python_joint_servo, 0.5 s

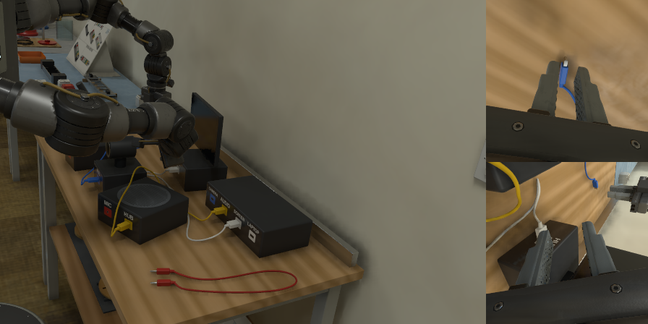R joints 73 1 -86 59 -47 32 120, 524 163 131, -31 81 -50, -37 38 85, 33. L joints 102 73 -125 93 -66 2 -17, 420 575 67, 0 0 -100, 80 -60 0, 18. Torso joints 729. Base. Camera 740 -1081 635, 1 93 -38, 99 4 12
right.servo_j([1.275, 0.016, -1.505, 1.035, -0.821, 0.563, 2.090])
right.gripper.move(0.033)
left.servo_j([1.777, 1.267, -2.181, 1.628, -1.157, 0.043, -0.297])
left.gripper.move(0.018)
torso.move(0.729)
base.move(0.000, 0.000, 0.000)

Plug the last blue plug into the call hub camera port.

right.servo_j([1.274, 0.015, -1.506, 1.034, -0.821, 0.564, 2.089])
left.servo_j([1.624, 1.238, -2.161, 1.564, -1.029, 0.023, -0.258])
